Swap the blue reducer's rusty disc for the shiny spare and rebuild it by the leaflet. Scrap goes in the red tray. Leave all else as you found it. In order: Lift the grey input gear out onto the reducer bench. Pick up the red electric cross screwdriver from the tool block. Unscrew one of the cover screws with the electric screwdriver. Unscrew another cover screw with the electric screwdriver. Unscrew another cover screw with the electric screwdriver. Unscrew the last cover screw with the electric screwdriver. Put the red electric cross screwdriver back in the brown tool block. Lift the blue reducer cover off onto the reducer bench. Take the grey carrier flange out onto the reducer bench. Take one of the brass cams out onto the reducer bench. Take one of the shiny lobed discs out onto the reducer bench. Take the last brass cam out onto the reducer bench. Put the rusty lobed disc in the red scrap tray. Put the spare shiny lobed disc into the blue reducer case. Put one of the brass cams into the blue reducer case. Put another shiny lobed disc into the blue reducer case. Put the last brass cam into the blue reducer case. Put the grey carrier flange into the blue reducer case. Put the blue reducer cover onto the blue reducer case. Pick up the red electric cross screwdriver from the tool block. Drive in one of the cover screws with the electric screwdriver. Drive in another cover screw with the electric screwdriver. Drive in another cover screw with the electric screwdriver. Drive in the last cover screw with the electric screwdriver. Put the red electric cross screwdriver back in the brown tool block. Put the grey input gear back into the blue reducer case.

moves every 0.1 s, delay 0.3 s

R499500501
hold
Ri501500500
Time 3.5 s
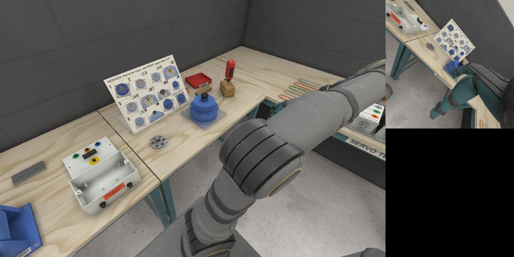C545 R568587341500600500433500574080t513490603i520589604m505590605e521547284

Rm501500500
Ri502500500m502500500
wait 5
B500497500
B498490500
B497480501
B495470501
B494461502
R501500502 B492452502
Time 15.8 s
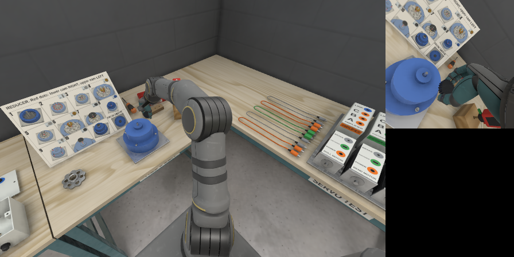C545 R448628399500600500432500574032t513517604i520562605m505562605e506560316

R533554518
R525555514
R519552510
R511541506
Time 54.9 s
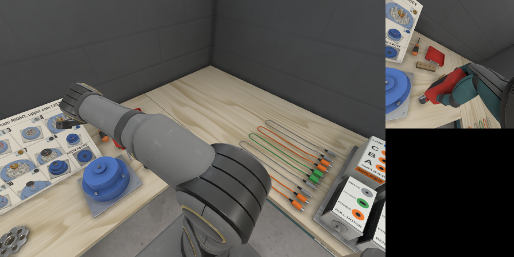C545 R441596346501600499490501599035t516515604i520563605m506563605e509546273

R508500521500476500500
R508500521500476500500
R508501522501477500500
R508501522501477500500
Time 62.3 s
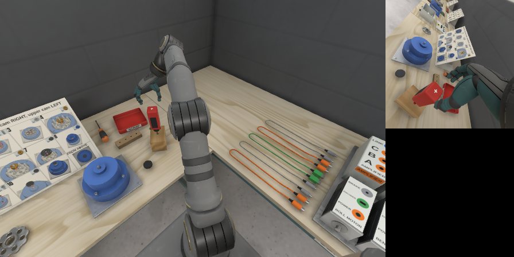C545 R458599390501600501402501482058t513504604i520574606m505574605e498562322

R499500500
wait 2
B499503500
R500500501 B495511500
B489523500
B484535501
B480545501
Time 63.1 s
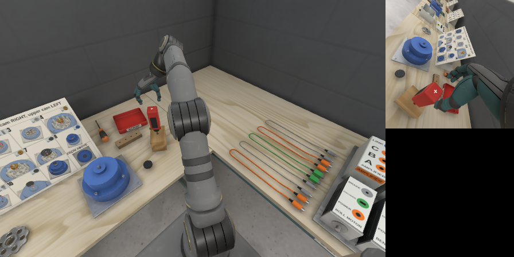C545 R457599390501600501402501482058t513504604i520574606m505574605e498562322

B476553501
B473558501
B472561501
B473560501
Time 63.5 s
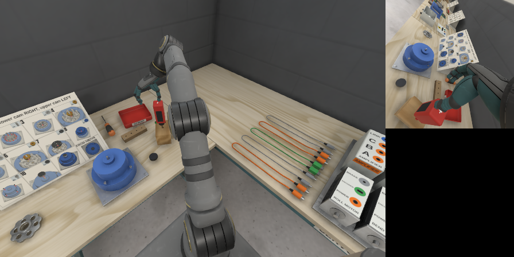C546 R452603386501600501402501481058t513504604i520574606m505574605e493567318

B474557501
B477550501
B481542500
B486531500
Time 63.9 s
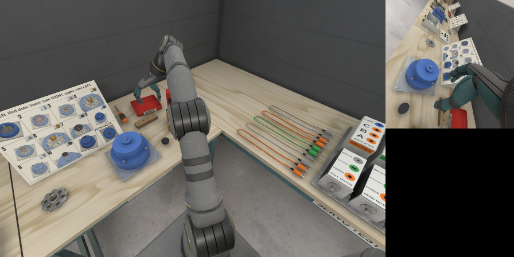C545 R453602383501600502402501479058t513504604i520574606m505574605e495566316

B491518500
hold
hold
hold
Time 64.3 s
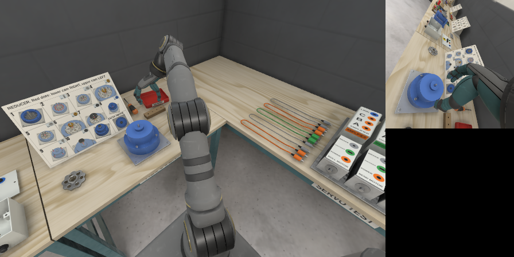C545 R458600392501600502402501481058t513504604i520574606m505574605e499564324

hold
hold
hold
R498499501500502500500t500502500m500499500
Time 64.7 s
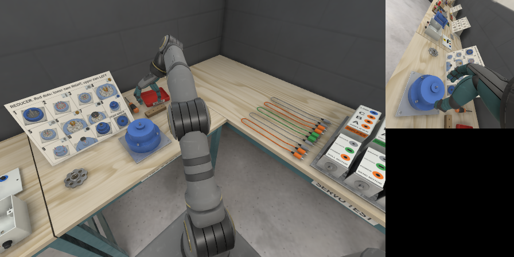C545 R457600390501600501402501481058t513504604i520574606m505574605e498564322

R496499501500505500500t500504500m500498500
R492500501500510500500t500512500i500495500m500494500
R490503501500515500500t500503500i500499500m500499500
R488506501500520500500t500497500i500499500
R486510502500522500500i500501500
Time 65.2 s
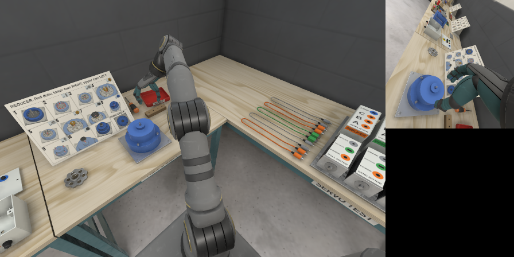C545 R457600390501600501401501483056t513505604i520574606m505574605e498564321

R486513502500523501500
R486516502500524501500t500499500
R486518501500524501500
R487519502500524500500
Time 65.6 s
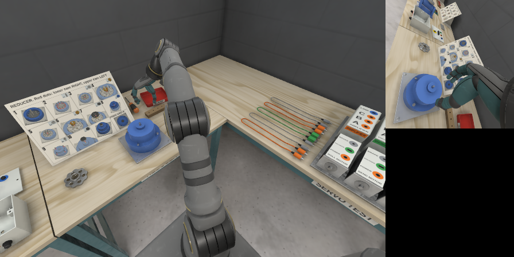C545 R453602390501600501400501504052t513507605i520572606m505572605e498560316

R486521502500524500500
R486522502500524500500
R486524502500524500500
R486525502500524501500
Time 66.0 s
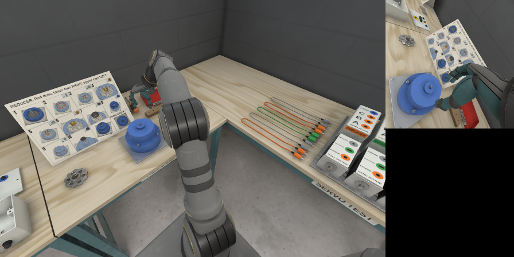C545 R448608391501600500405500532054t513506605i520573606m505572605e496557311

R486527502500523501500
R487526502501521500500
R489522501501516500500
R492516501500511500500
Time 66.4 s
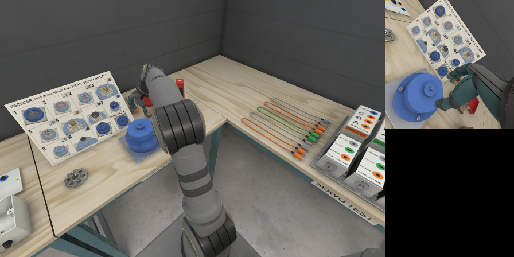C545 R443616392500600500418501558054t513506605i520573606m505572605e494555307

hold
R498503501500502500500
hold
R500500500
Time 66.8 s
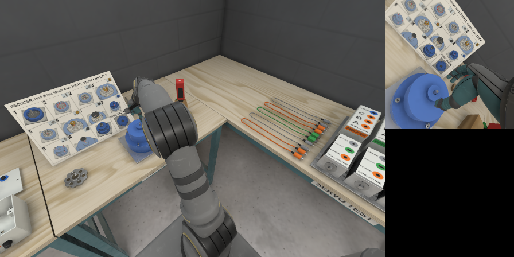C545 R439624392500600500432500574054t513506605i520573606m505572605e490556306

hold
R500501500
R500506501
R501514502
R501524502
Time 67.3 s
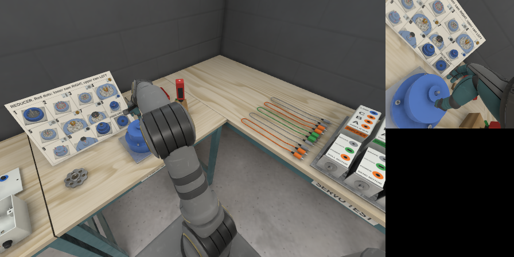C545 R439625392500600500434500575054t513506605i520573606m505572605e489556306

R501530502
R501528501
R501522501
R501513500
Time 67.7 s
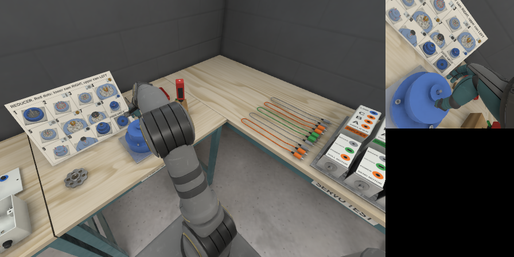C545 R439629393500600500434500575054t513506605i520573606m505572605e489557307

hold
hold
Rt500503500i500498500m500497500
Rt500505500i500496500m500495500
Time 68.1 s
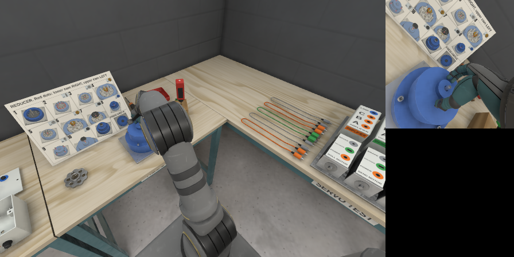C545 R439637393500600500434500575054t513506605i520573606m505572605e488559310

hold
Rt500505500i500496500m500495500
Rt500504500i500496500m500495500
Rt500504500i500495500m500495500
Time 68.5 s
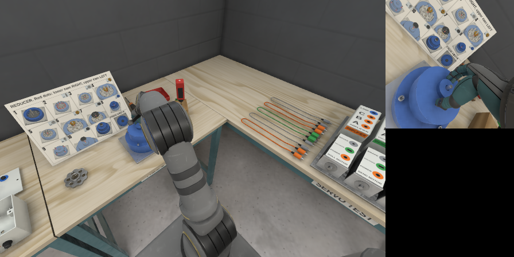C545 R439638393500600500434500575048t513509605i520570606m505569605e488559310

Rt500504500i500495500m501500500
Rt500504500i500494500m500501500
Rt499500500i500499500m500499500
Rt500506499i500496499m500495499
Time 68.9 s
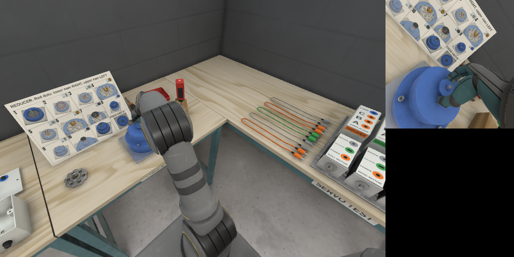C545 R439638393500600500434500575039t513514605i520565606m505565605e488559310

Rt501513497i499493498m500492498
Rt501517496i499490498m500491497
Rm500491498
Rt501517497i499489499m500490498
hold
Ri499490498
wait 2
R500496500
R500492500
R500486500
R500479501
R500471501
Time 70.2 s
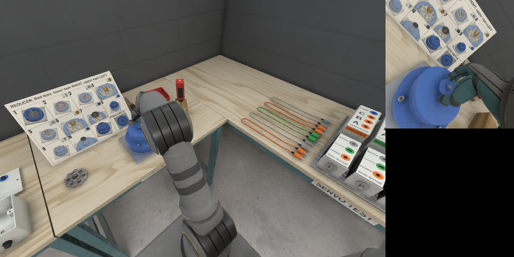C545 R439638393500600500434500575035t513516605i520564605m506564605e488559310

R500463500
R501457500
R501455500
R501456500
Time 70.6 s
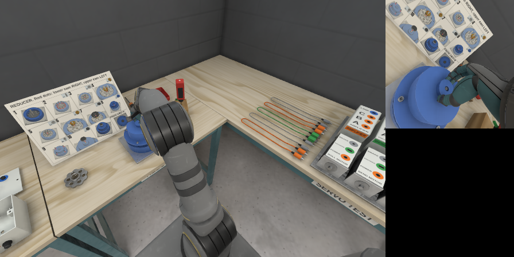C545 R439633393500600500434500575035t513515605i520563605m506564605e489558308

R499459498
R496463493500502500500
R493467486500503500500
R487472477500505500500
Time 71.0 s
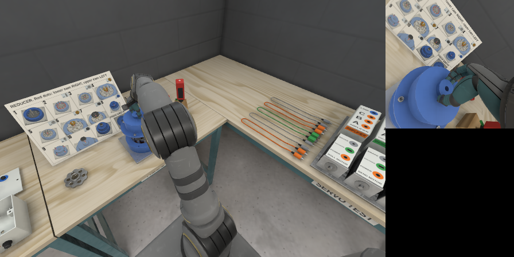C545 R439619393500600500434500575035t513515605i520563605m506564605e490556305

R484477470500507500500
R480485464500509500500
R478493461500510500500
R477505459500511500500
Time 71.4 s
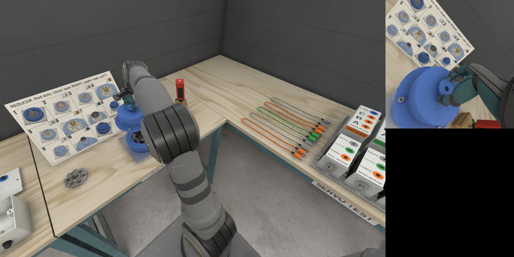C545 R437607389500600500436500577035t513515605i520563605m506564605e491554301

R477514459500511500500
R478523460500511500500
R479529462500510500500
R481534465499509500500
